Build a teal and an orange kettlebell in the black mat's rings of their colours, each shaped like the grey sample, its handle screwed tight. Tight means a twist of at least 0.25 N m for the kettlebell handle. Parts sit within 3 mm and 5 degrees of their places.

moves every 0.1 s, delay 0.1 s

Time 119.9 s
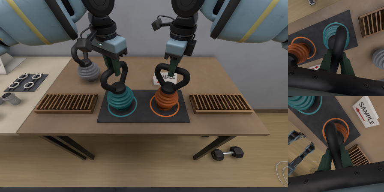C551 R522568334499600501564500577023e587523292 L469569334500600500426500567022e406527293 E500550

R501501500501557500500 L500500500500504500500
R501501500501558500500e499494499 L500500500500501500540
R501501500501558500500
R501501500501557500500e499491498
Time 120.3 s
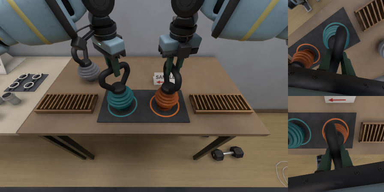C551 R522568334500600501600500500023e587521292 L469569334500600500431500572040e406528293 E500550

R501501500501557500500
R501501500501558499500
R501501500501558499500e498490497 L501500500500498500500
R501501499501557500500 L501497500500494500500
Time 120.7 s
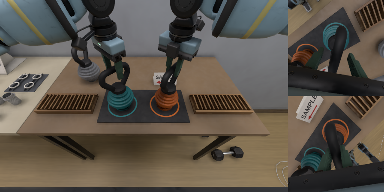C551 R522569334501600500563500423023e586518291 L469569334500600500430500572062e406528293 E500550

R501501499501556500500 L500489500500477500500
R501501500501551500500e498492498 L500480500500458500500
R501500500500533499500 L500479500500447500500
R501500499500514499500 L500482499500443500500e502485497
